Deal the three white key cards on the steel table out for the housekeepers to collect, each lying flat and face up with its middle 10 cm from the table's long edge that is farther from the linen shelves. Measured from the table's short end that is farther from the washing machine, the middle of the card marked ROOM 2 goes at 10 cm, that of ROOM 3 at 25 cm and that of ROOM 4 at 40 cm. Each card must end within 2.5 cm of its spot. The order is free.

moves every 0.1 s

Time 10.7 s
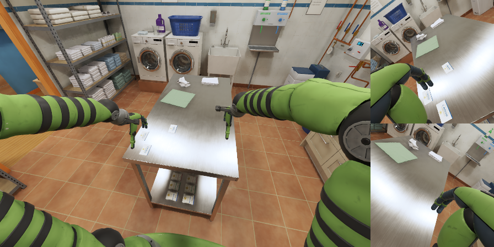C541 R555625385500600500520500598118t515472641i523610644m506610644e560526275 L445624371500600500480500402118t515527641i523390644m506390644e413525266

R501499499 L501499499m500501500
R503499498 L500502501t500495502i500506500m500506500
R507499497 L499506503t500489502i500512500m500512500
R516499495 L497515509500499498500t500489502i500512500m500512500
R527499492 L494526516500498495500t500491503i500512500m500512500
R536499490 L491536521500497493500t500490500i500512500m500512500
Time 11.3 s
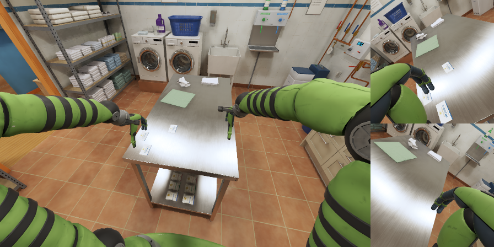C541 R557625385501600500520500598118t515472641i523610644m506610644e563526274 L444626373501600500480500402100t515517643i523402644m506402644e413525270

R541499488 L489541524500497491500i500512500m500512500
R543500488 L489542524500496490500i500512500m500512500
R539499489 L489538522501496490500t500496500i500512500m500512500
R535499490 L489533519501496492500t500493499i500512500m500512500
R530499491 L490529517501497493500t500491499i500512500m500512500
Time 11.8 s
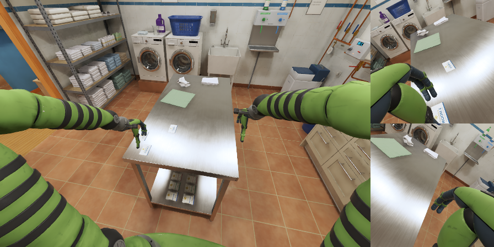C541 R573625380500600500520500598118t515472641i523610644m506610644e572525270 L441642383514599500485502401069t515507644i523423644m506423644e411528286

R527499491 L491527515501497493500t500493500i500512500m500512500
R527499492 L491526515501497492500t500491501i500512500m500512500
R532500491 L491530517500496491500t500488502i500505500m500505500
R538500490 L490534519500496490500t499488501i500505500m500505500
R544501489 L490539520500496488500t500488501
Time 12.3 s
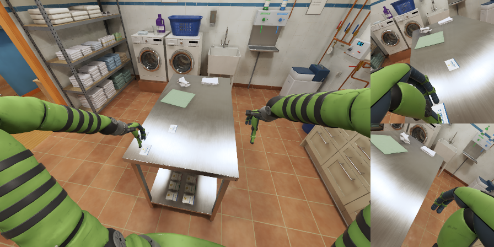C541 R584625377500600500520500598118t515472641i523610644m506610644e579525268 L438654389524597500489503401040t515491646i523437644m506437644e401537297

R551500487 L489544519501495487500t500488501
R554500485 L490547516501495486500t500496501i500504499m500503499
R553499485 L491548512501495487500t499500500i500500499m501500500
R548499486 L494544507501496489500t500497500i500499500m500499500
R537499490 L497536503500497493500t500491500i499504499m500502499
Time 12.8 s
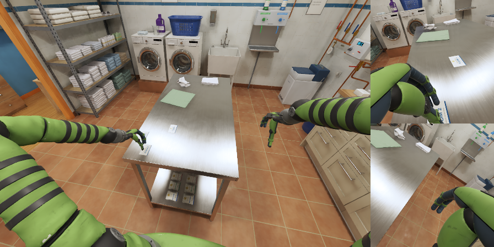C541 R603626372500600500520500598118t515472641i523610644m506610644e589526263 L435671396539592502496504400028t515483647i523440643m506439644e380557306

R526498493 L499527500500498496500t501482500i498510497m499505498
Lt500500499i500499500m500499500
L500508499m500497501
hold
Lt500503500
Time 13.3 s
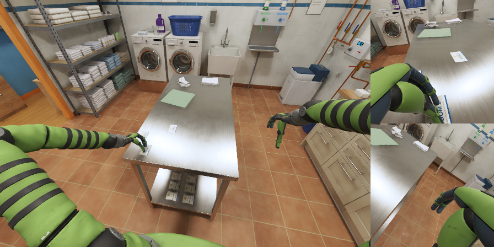C541 R609625371500600500520500598118t515472641i523610644m506610644e591527262 L435678396542591503497504400022t515477647i523440643m506439643e375565308

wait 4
R501499498 L501498498
hold
hold
L500498499
hold
hold
L500500499
L500506499
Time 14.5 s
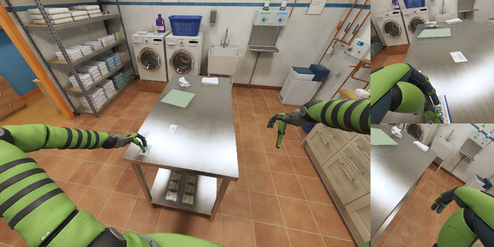C541 R609625371500600500520500598118t515472641i523610644m506610644e592527262 L435678396542591503498504400024t515479647i523439643m506439643e376565308

L502511499
L507511498
L517508496
L531506493
L547504490m500498502
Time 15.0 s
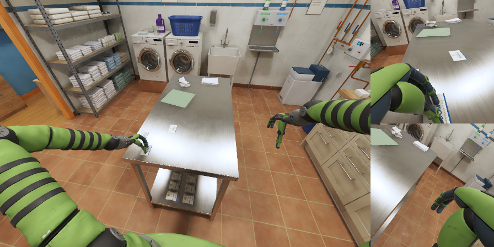C541 R609625371501600500520500598118t515472641i523610644m506610644e592527262 L438680396542591503498505400024t515479647i523439643m506441642e376566311

L562502487m500498503
L573502485m500497504
L579502484t500501500
R500499498 L582502484m500495504
L582502483
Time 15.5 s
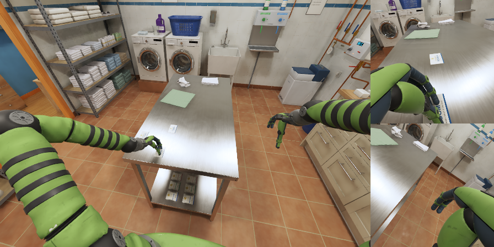C541 R609625371500600500520500598118t515472641i523610644m506610644e591527262 L463680392542591503498505400024t515479647i523439643m506442642e388563321

L582502483
L582502483m501494504
L583502483
L582502483m501494504
L583502483
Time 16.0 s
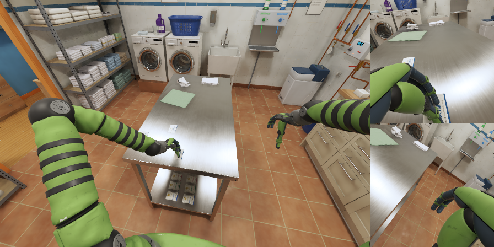C541 R609625371500600500520500598118t515472641i523610644m506610644e591527262 L490679387542591504498505400025t515479647i523439643m507440644e407562334

L582502483m500495503
L582502483
L582502483m499496502
L582502484m499497502
L582502484
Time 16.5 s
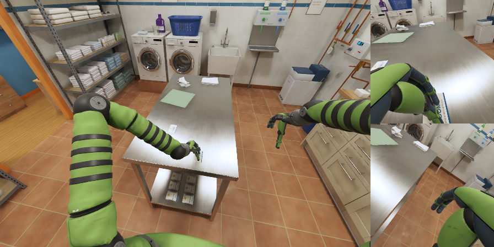C541 R609625371500600500520500598118t515472641i523610644m506610644e591526261 L523679381542591503498505400026t515479647i523439643m506437644e430565344

L580502484m500498502
L574502485
L564502486m500499502
L549502489
L534502491m500499501
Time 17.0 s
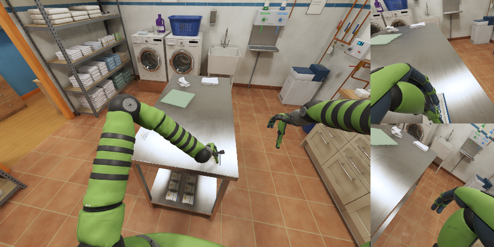C541 R609625371500600500520500598118t515472641i523610644m506610644e591526261 L548679376542591503498505400026t515479647i523439643m506438644e452568347

L520502494
hold
hold
hold
hold
L499495499
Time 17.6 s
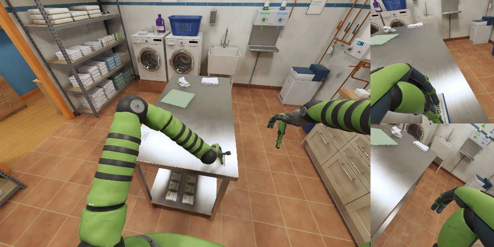C541 R609625370500600500520500598118t515472641i523610644m506610644e591526261 L554679375542591503498505400025t515479647i523439643m506439644e456569348

L498488500
L491477506
L483468514m500501499e478478488
L469471527e468480489
L458480537e462486492
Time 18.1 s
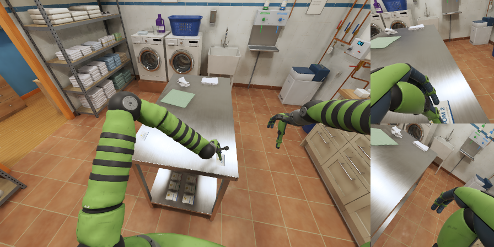C541 R609625370500600500520500598118t515472641i523610644m506610644e591526261 L551673377542591503498504400026t515479647i523439643m506438645e451563344

L449490544m500501499e459492494
L444495547e459496495
L441498549e460498495
L440499549e463500496
L440500550e466501496
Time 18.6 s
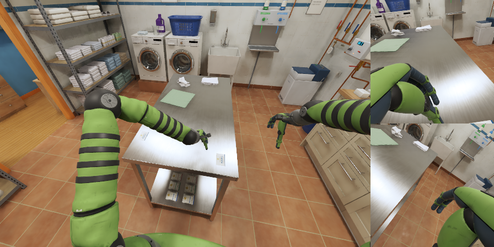C541 R609625370500600500520500598118t515472641i523610644m506610644e591526261 L530670396542591503497504400025t515479647i523439643m506439643e436561342

L440500551e470502496
L441499551e474503496
L441498550
L443497550
L444497550
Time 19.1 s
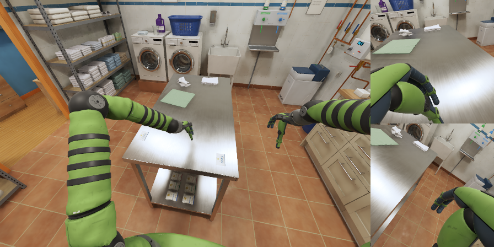C541 R609625370500600500520500598118t515472641i523610644m506610644e591526261 L509670416542591502497504400025t515479647i523439643m506439643e426561341

L444497550
L443498550
L442498549
L444500548
L450508542
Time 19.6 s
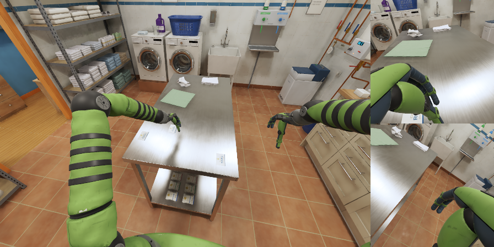C541 R609625370500600500520500598118t515472641i523610644m506610644e591526261 L488669435542591502497504400025t515479647i523439643m506439643e429561342

L459516534
L472522523
L484521513
L493515505
hold
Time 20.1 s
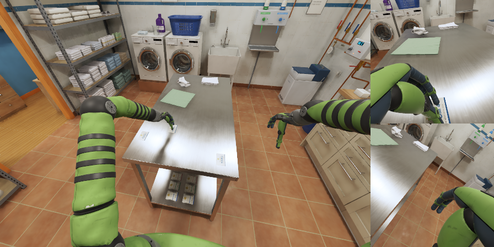C541 R609625370500600500520500598118t515472641i523610644m506610644e591526261 L477676444542591502497504400025t515479647i523439643m506439643e428569346

hold
hold
hold
L500503499
L500508499
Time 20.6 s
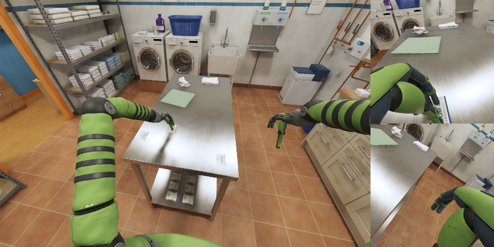C541 R609625370500600500520500598118t515472641i523610644m506610644e591526261 L477677445542591503498504400025t515479647i523439643m506439643e427570347

L503512499
L507511500
L518508500
L533506500t500499500
L549505501m500498502
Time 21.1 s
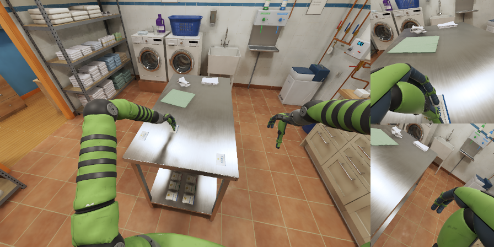C541 R609625370500600500520500598118t515472641i523610644m506610644e591526261 L482680446542591503498505400024t515480647i523439643m506441641e428573349

L563504502m500497503
L573503502
L578503501m500496504
L580503502m500495504
L581503502m501494505
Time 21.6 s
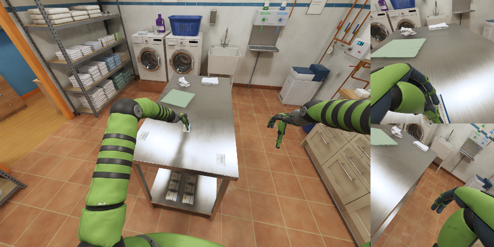C541 R609625371500600500520500598118t515472641i523610644m506610644e591526261 L508680447542591503498504400023t515479647i523439643m506442642e449573351

L581503502
L582503502m501493505
L582503501
L582503501t499500500m500493504
L582503501m500492504
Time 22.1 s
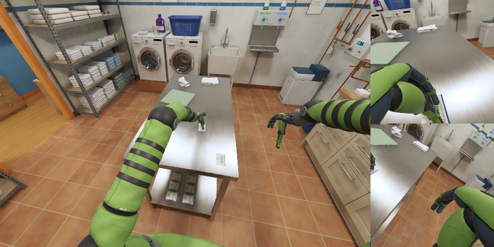C541 R609625371500600500520500598118t515472641i523610644m506610644e591526261 L537679448542591503498504400024t515479647i523439643m507440643e480579346

L582503501
L578503501t500501500
L572503500m499494504
L560503499
L545503498
